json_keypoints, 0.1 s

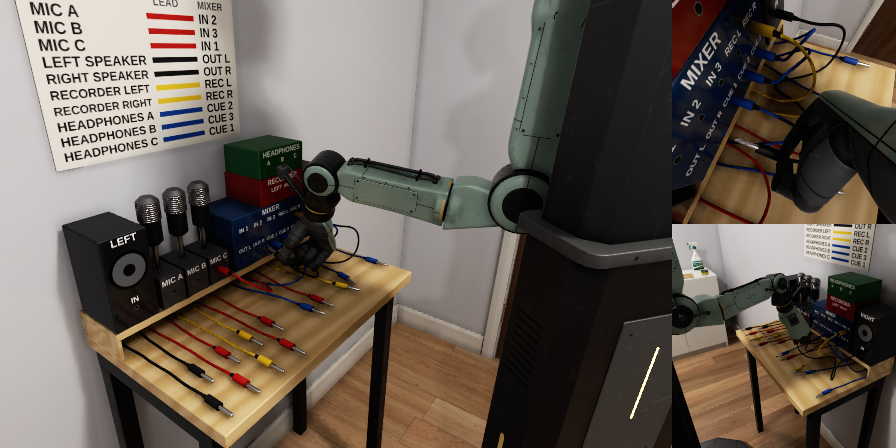R 377 338 74, 2 60 -80, 54 -68 -50, 0, tips 22 45 129, 25 64 131, 8 53 81, -14 50 72. Base. Camera -464 469 539, 88 -25 -39, -27 -96 2
{"arm": {"points": [374.3, 265.7, 169.4, 371.3, 344.9, 78.7, 382.2, 331.4, 68.7], "thumb": [21.7, 45.0, 128.6], "index": [24.8, 64.4, 130.8], "middle": [8.2, 52.8, 80.7], "ring": [-13.6, 49.8, 71.7]}, "base": [0.0, 0.0, 0.000]}

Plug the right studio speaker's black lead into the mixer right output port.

{"arm": {"points": [372.3, 276.9, 150.1, 380.7, 358.0, 61.5, 390.4, 343.6, 51.5], "thumb": [23.0, 53.4, 125.1], "index": [26.0, 57.0, 126.9], "middle": [8.2, 52.7, 79.5], "ring": [-13.7, 50.8, 70.2]}}
